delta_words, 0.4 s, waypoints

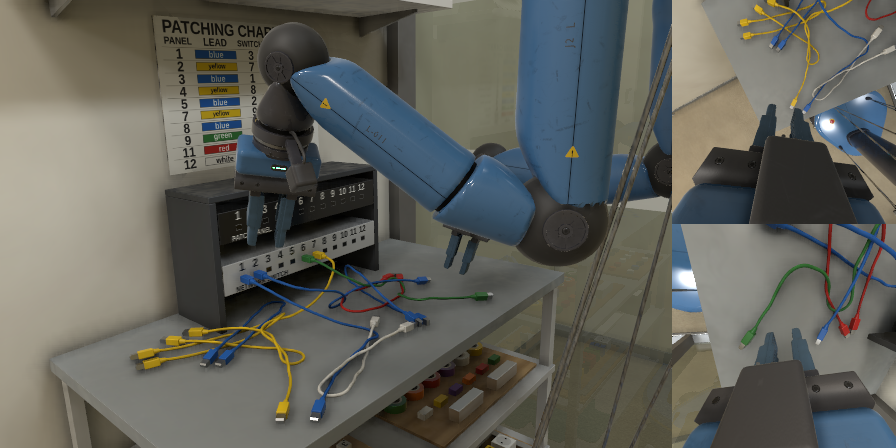R 239 362 1079, -27 96 7, -84 -26 47, 24. L -95 173 667, -23 92 32, 96 17 20, 24. Base. Camera 437, -1 24 97, 100 4 0

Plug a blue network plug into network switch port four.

R left 39 up 10 near 39 tipnear 4 ccw 29 tipright 6 open 1 L right 0 B500500500
